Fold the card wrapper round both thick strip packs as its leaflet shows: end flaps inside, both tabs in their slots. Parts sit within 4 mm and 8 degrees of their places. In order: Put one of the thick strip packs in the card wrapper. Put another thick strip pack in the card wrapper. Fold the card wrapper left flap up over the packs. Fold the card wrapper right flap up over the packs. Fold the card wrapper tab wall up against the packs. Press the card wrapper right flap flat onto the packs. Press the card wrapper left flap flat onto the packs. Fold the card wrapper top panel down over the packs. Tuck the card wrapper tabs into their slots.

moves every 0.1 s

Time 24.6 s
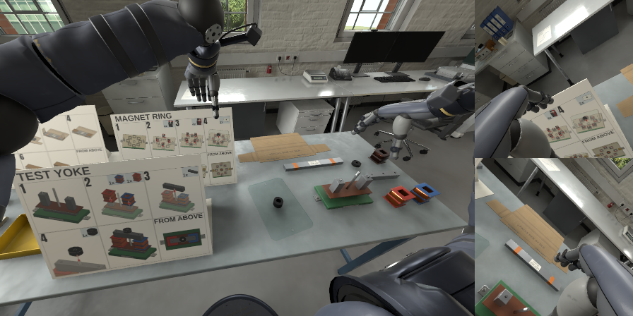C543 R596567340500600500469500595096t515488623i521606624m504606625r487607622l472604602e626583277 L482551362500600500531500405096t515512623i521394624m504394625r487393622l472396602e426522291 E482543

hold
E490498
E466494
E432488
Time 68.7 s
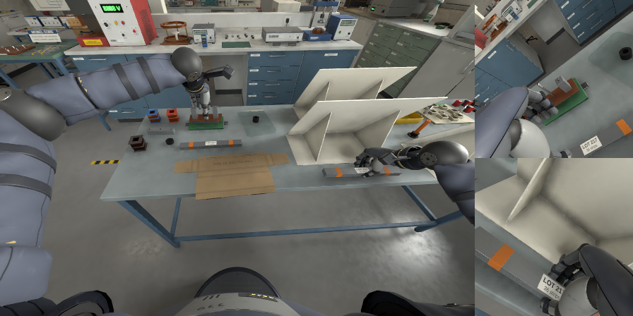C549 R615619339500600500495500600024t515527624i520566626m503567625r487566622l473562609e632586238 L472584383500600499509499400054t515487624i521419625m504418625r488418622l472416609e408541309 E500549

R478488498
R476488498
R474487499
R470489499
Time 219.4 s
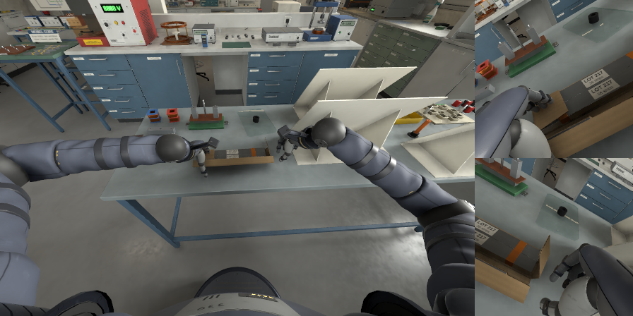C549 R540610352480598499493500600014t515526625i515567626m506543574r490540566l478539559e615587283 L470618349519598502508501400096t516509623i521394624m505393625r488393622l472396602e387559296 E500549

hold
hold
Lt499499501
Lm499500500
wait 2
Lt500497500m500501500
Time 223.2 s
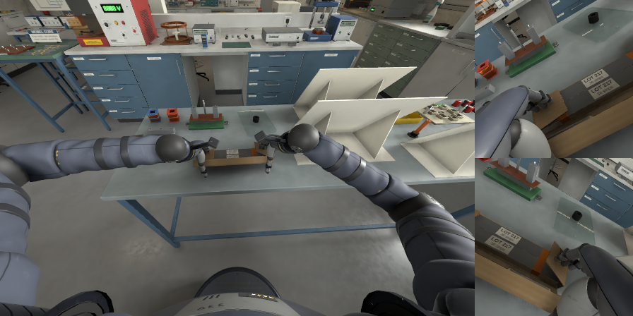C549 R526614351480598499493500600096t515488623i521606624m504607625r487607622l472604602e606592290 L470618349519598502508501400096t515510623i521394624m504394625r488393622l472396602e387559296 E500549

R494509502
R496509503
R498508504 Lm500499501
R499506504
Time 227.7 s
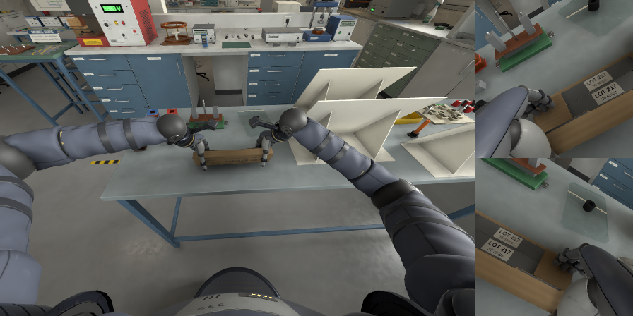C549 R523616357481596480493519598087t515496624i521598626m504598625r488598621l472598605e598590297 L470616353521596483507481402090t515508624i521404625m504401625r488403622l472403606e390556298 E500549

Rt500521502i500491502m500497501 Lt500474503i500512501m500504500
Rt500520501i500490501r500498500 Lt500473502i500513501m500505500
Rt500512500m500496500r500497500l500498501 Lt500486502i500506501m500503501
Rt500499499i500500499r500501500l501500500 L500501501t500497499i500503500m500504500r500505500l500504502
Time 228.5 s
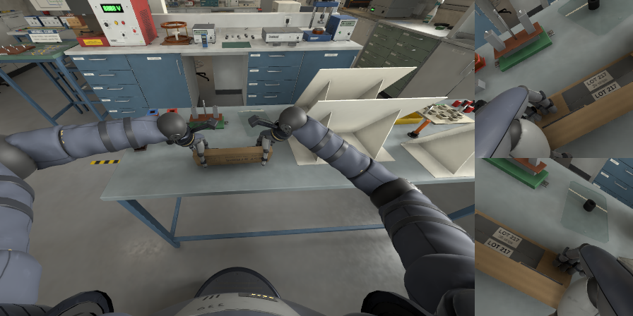C549 R524616357482596479493520598081t515499624i521595625m504595625r488597622l472597606e597589298 L470616353521596482507480402066t515492625i521415626m504407625r488412622l472411609e390556299 E500549

Rl500499501 Lt500501500m500503500
Rm500502500 Lm500502500
Rl499500500 Lm500502500r500502500l500501500
R500500501499500500500t500509500i500490500m500492500r500491500l500496502 L500500502499500500500t500492500i500504500m500504500
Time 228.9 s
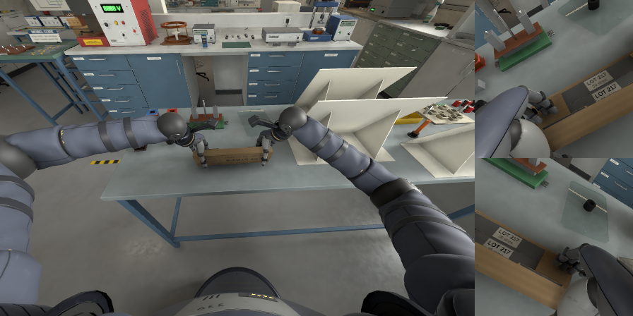C549 R524616357482596479493520598083t515498624i521596625m504596625r488597621l472595607e597590298 L470616353521596482507480402064t515493625i521417626m504411625r488418622l472416609e390556299 E500549

R499499503497500500500t500513500i500487500m500488500r500488500l500489503 L500499504497500500500t501481498i500510499m500506500
R499498505495500500500t500512500i500487500m500488500r500488500l501488502 L500499505495500500500t502470495i500515498m500508499
R500499506495500500500t500512500i500489500m500488500r500488500l500489501 L499499506495500499500t502474495i500513498m500507499
R500500506495500500500t500504500i500495500m500495500r500495500l500496500 L499500506495500499500t501477494i500515497m500513499r500504500l500504500
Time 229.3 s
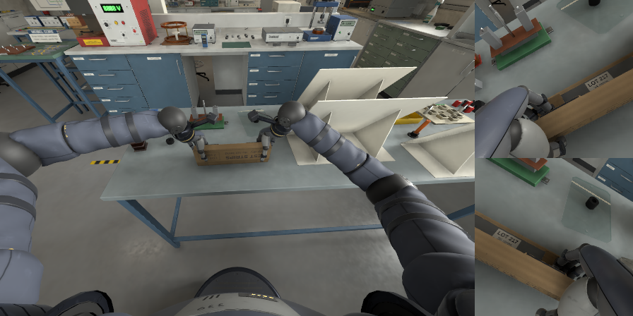C549 R523616359482594472493527596052t515513624i521579625m504581625r488581622l472582609e595588300 L470616355521595476507474404026t517467622i521432624m504420624r488419622l472417609e392556300 E500549

R499500506496500500500t500503500i500495500m500495500r500495500l500496500 L500500506495500500500t500490497i500510498m500511499r500512500l500512500
R499500506496500500500t500503500m500496500r500497500 L500499507496500500500t499500500i500504500m500508500r500514500l500514500
R499501506495500499500t500499500i500500501m499500500 L500499508496500500500t499507503i500499502m500504501r500513500l500512500
R499501506495500499500t500507500i500497500m500498500 L499499507496500500500t499506502
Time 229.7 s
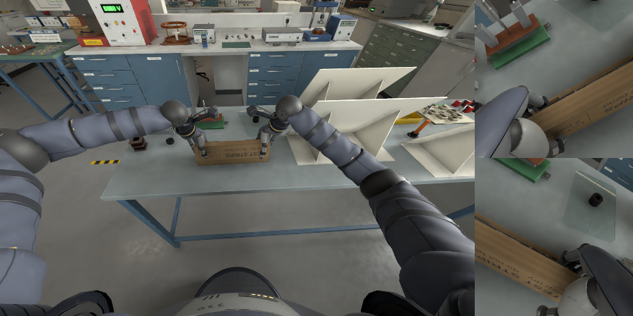C549 R523616361482592466493534594047t515515624i521577626m504578625r488577622l473579609e592587303 L470616357521593469507467406018t516468622i521438624m504431624r488434622l472432609e394555302 E500549

R500501506496500500500t501514498i500492499m500496499 L499500506495500499500t499505502i500498501r500505500l501504500
R500501506496500500500t501518497i500491498m500495499 L499501507495500499500i500500501r500503500l501503500
R499501506496500500500t499497500i500503500m500500501 L499501507496500500500r500503500l500503500
R499501506496500499500t499490501 L499501507496500500500t500499500i500500501
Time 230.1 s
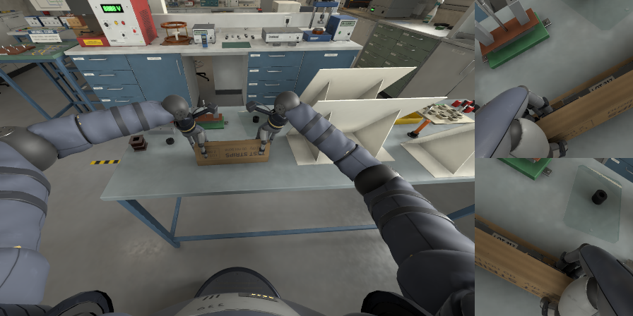C549 R523616364483590460493540592034t515524623i521572625m504574625r488577622l473579609e588585305 L469616360522590463507460408025t515474624i521438625m505432625r488438622l472436609e397556304 E500549

R499501507495500499500t499488501m500504501 L499501507496500500500t500499500
R499501505t500495500 L499500506497500500500i500499500
Rt500499500 Lt500497500
R500501501500500500500 Lt500496499
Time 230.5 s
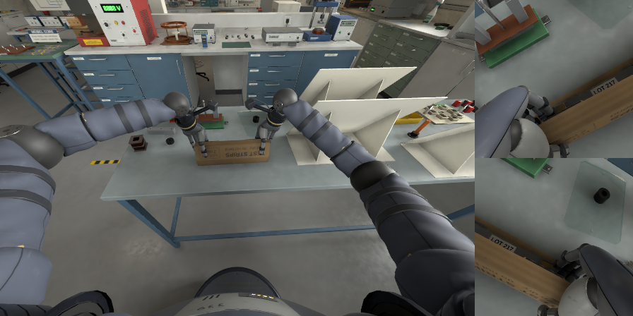C549 R523616365483588456493543590044t515517624i521576625m504576625r488577622l473579609e586584307 L469616361522589459507457410029t515478625i521437625m504432625r488439622l472437609e399556305 E500549

hold
Rm500502500 Lt500496499
hold
R501500501499500500500m500502501 L499500502499500500500i500499500
R501500503m500502501 L499500504
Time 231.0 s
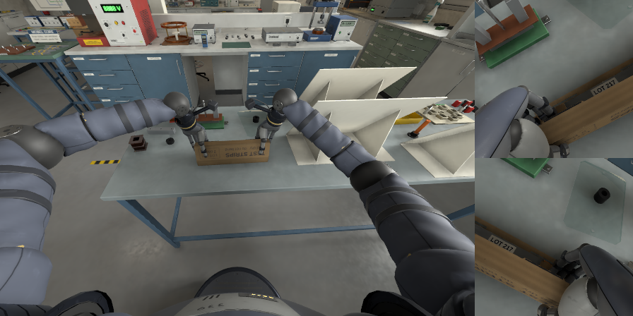C549 R523616365483588456493544590044t515517624i521576625m504577625r488577622l473579609e585584307 L469616361522588459507457410030t515479625i521437625m504432625r488439622l472437609e399556305 E500549

R500501506499500500500 L500500507499500500500
R500501508499500500500 L499500509
R500501509499500500500 L499500509499500499500
R500501509 L499500509
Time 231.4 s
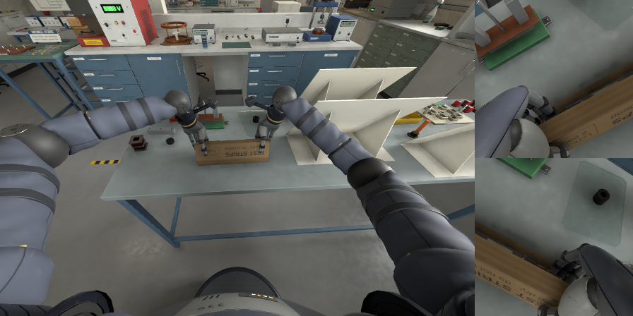C549 R523616368483587455493545589045t515517624i521576625m504577625r488577622l473579609e583583308 L469616364522588457506455411032t515481625i521436625m504432625r488439622l472437609e401556307 E500549

R499501509 L499500509
R499501509 L500501510
R500501508t500502500 L500501510t500496499i500493500m500497500r500491500l501491500
R500501507m500499500 L500501508t501501499i500488500m500493500r500484500l499485500
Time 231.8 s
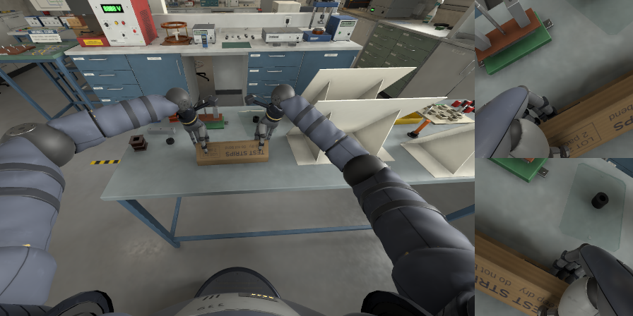C549 R523616372483587454493545589046t515516624i521576625m504578626r488577622l473579609e581582310 L469616367523587457506455411034t514482625i521434625m504430625r488437622l472435609e403557308 E500549

R499501505 L499501505l500486500
Rt501503500
hold
Rt501505500
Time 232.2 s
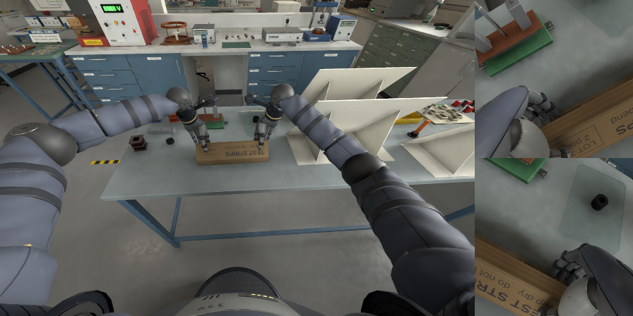C549 R522616373483587454493545589047t514515624i521576625m504577626r488577622l473579609e580581310 L469616369523588457506455411046t515485624i521424625m504424625r488423622l472421609e404557308 E500549

R500501501t501505500 L500501501t500497499
R500502502t501506500 L499502502
R499503504 L499504503t500496500
R498503504501500500500t501506500 L499505504
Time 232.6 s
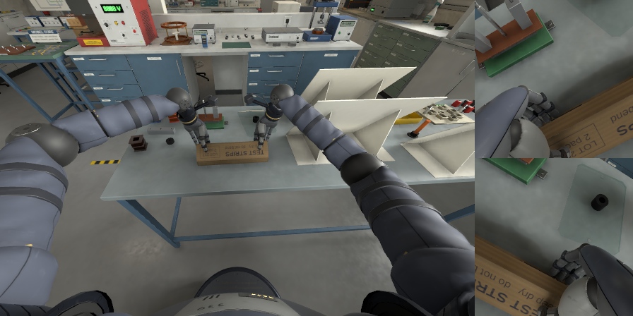C549 R522617374483588455493545589045t515516625i521576625m504577626r488577622l473579609e579581310 L468617369523588457506455411044t515483624i521424625m504424625r488423622l472421609e404557308 E500549

R498503504 L499505504501500500500
R499504504501500500500t501505500 L500505503
R500505503502500500500 L500505502502499500500
R500506502502500500500 L500506502
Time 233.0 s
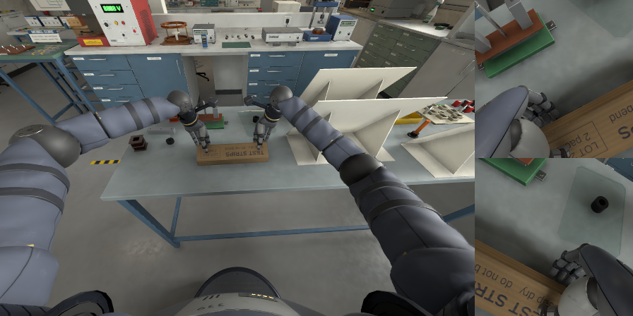C549 R522619375483589457493543590043t515519625i521576625m504577626r488577622l473579609e579582310 L468619371523588459507457410043t515482624i521424625m504424625r488423622l472421609e404558308 E500549

R500505502 L500505502501500500500
R499504502501500500500 L500505502502501500500
R499504502502500500500t501502499 L500504502
R500503501 L500503502501500500500
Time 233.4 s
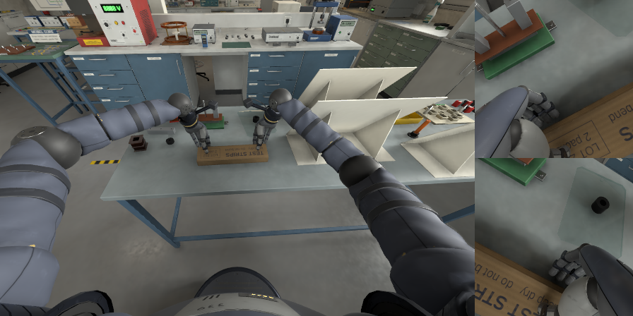C549 R522621376483589459493541591042t516519624i521576625m504577626r488577622l473579609e579583310 L468621371523589461506459409043t515482624i521424625m504424625r488423622l472421609e404559308 E500549

R501502501t501501499 L500502501
Lt499498500
Rt499500500
Rt499500500
Rt499499500
Rt499499500
R500500499
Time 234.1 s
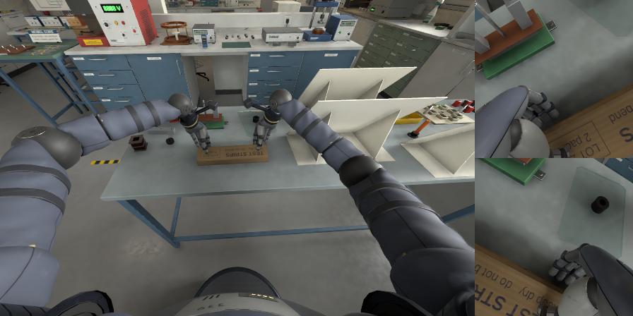C549 R522621376483589459493541591043t516518624i521576625m504577626r488577622l473579609e579583310 L468621371523589461506459409044t515483624i521424625m504424625r488423622l472421609e404559308 E500549

Rt499499500
hold
hold
hold
R500500498 L500501500502500500500
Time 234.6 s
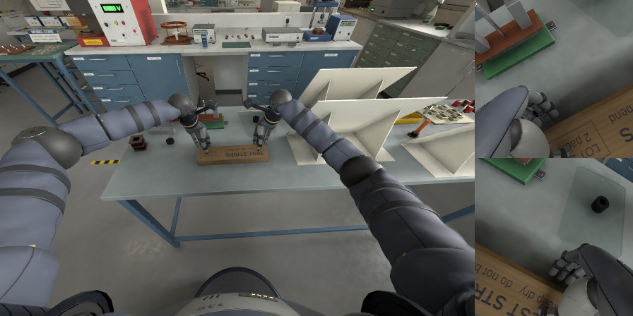C549 R522621375483589459493541591044t515518624i521576625m504577626r488577622l473579609e579583309 L468621371523589461506459409044t515483625i521424625m504424625r488423622l472421609e404559308 E500549

R500501497 L500501501503500501500
R500501497 L500501501503500501500
R500501497 L500500502504500500500
R501501496 L500500502504500500500
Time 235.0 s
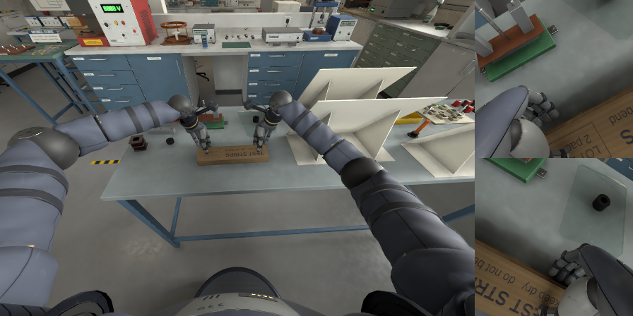C549 R522621374483589459493541591044t515518624i521576625m504577626r488577622l473579609e580584309 L468621372522591466507464407045t515484625i521424625m504424625r488423622l472421609e403559308 E500549

R501500495 L500501502505500500500t500496499
R500500496 L500501502505500500500
R499501497 L499501501504500501500t500495499
R499501497m500499499 L500501501503500501500
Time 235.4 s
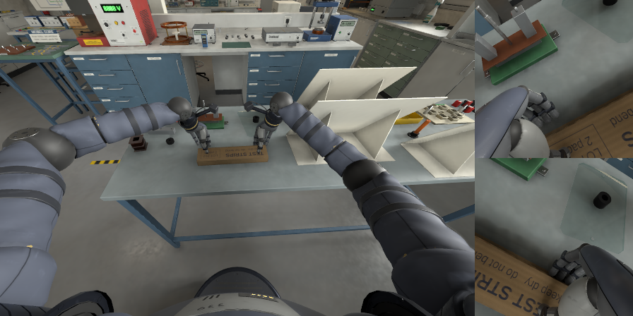C549 R522622372483589459493541591044t515518624i521576625m504578626r488577622l473579609e581585308 L468621373521593471507469405045t515484624i521424625m504424625r488423622l472421609e402559307 E500549

R500500497 L500501501503500500500t500495500
Rm500498499
Lt501495500
Rr500499500 Lt501495500
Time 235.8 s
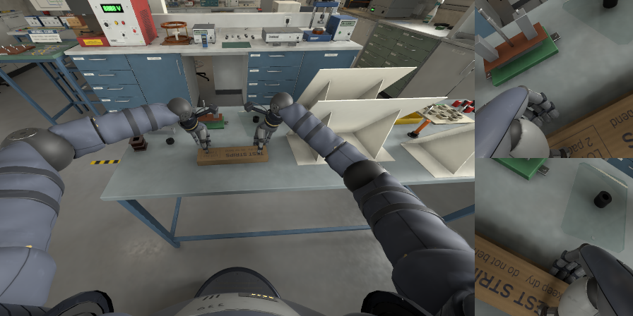C549 R522622372483589459493541591044t515518624i521577625m504577625r488578622l473579609e582585308 L468621373522594473507471405044t514483624i521424625m504424625r488423622l472421609e401559307 E500549

Rm500497500
hold
Rr500499500 Lt501495499
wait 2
R500500499r500499500 Lt501495500
hold
R500500499m500497499
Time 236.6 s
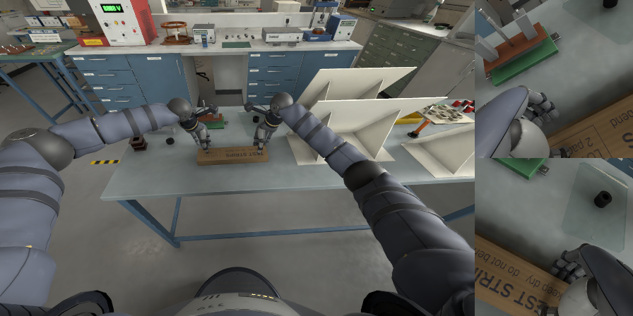C549 R522622371483589459493541591044t515518624i521577625m504577626r488577622l473579609e582585308 L468621373522594473507471405043t515482624i521424625m504424625r488423622l472421609e401559306 E500549

hold
hold
L500502500
L500503500
L500504499
L500505499
hold
Rm500496499r500498499 Lt501496499
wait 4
Rr500499500 L500503499t500495500
R500499499 L499502499
R500498499m501496500 L499500499
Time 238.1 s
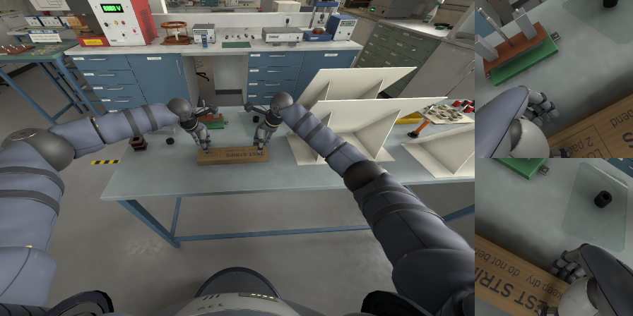C549 R522621371483589459493541591044t515518624i521577625m504577625r488577621l473579609e582585307 L468621373522594473507471405043t515482624i521424625m504424625r488423622l472421609e401559306 E500549

R501497500 L499498499t500496500
R500497499r500499500 L500496500
R500497499 L500495500
R499497499 L500496500t500501500
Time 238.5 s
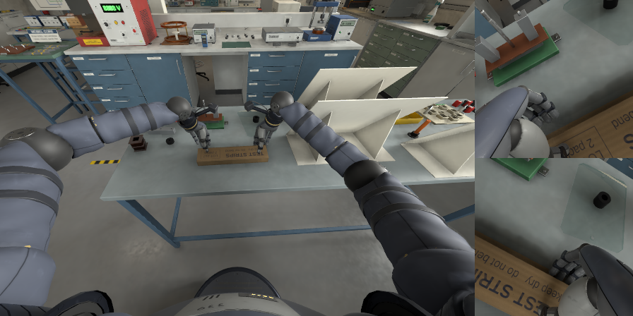C549 R522620371483589459493541591043t515518624i521577625m505575625r488576621l473579609e582585308 L468620373521594473507471404040t516479624i521424625m504424625r488423622l472421609e401558306 E500549

R499499500r500501500 L500497500t500502500
Rm499499499 Lt499503500
hold
Lt500502500
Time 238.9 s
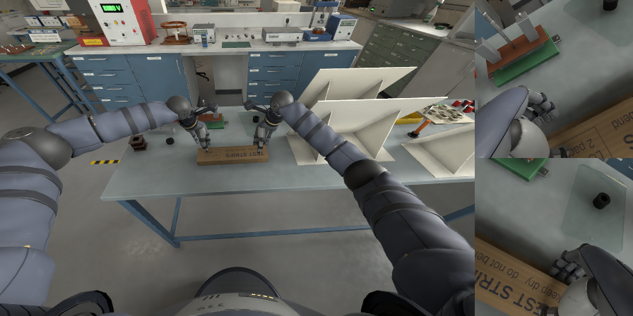C549 R522620371483589459493541591043t515518624i521577625m504574625r488577621l473579609e582584308 L468619373522594473507471404042t515481624i521424625m504424625r488423622l472421609e401558306 E500549

Rm500501500
hold
hold
Rm500500501
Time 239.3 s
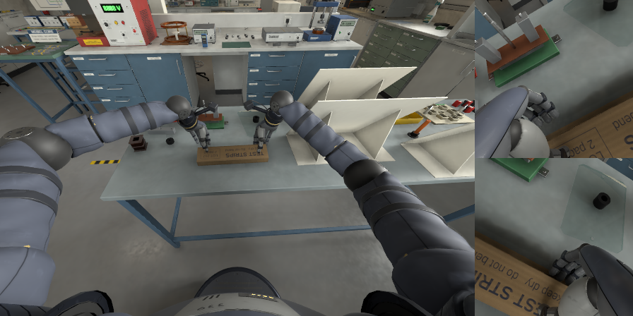C549 R522620371483589459493541591043t515518624i521577625m504575625r488577621l473579609e582584308 L468619373522594473507471404044t515483624i521424625m504424625r488423622l472421609e401558306 E500549

L500500501
Rm500500501 L501500502
R500501499 L502501503
R500502499 L502501504
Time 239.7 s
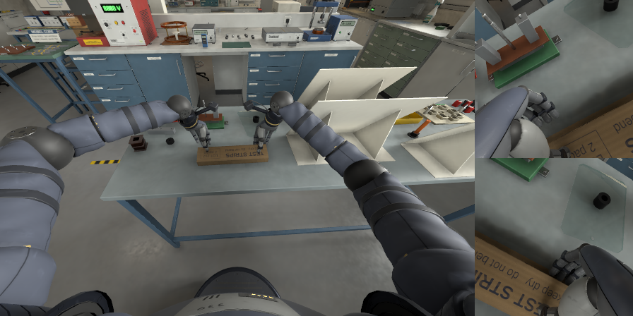C549 R522620371483589459493541591044t515518624i521577625m504576626r488577621l473579609e582585308 L468619374521594473507471404045t515484624i521424625m504424625r488423622l472421609e402558307 E500549

R500502500 L502501504
R500502500 L502502504
R500502500m500500499 L502503503t500498501
R499502500 L502505502
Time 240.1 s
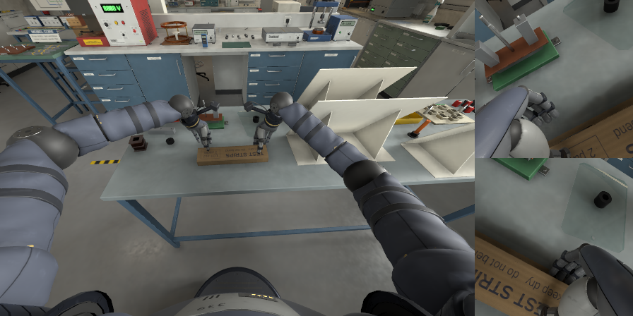C549 R522621371483589459493541591044t515518624i521577625m504577625r488577621l473579609e582585308 L469620376522594473507471404045t514484625i521424625m504424625r488423622l472421609e403558308 E500549

L501505501
R500501500 L501505501t501497500
R501500500m500499500 L501504500
Lt501497499
hold
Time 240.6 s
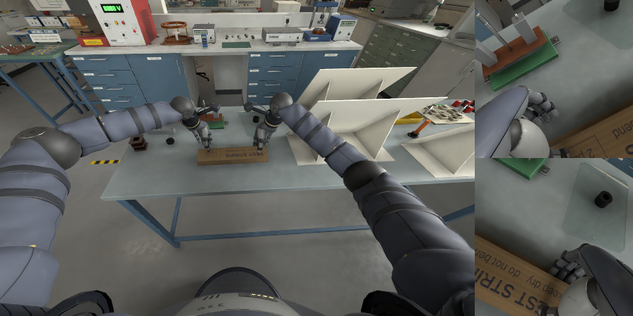C549 R522621371483589459493541591044t515518624i521577625m504577625r488577621l473579609e582585308 L470621376522594473507471404045t514484625i521424625m504424625r488423622l472421609e404559308 E500549

Lt502496499
hold
Rm500498500
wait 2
R500500504m500498500 Lt503495500
R499499509
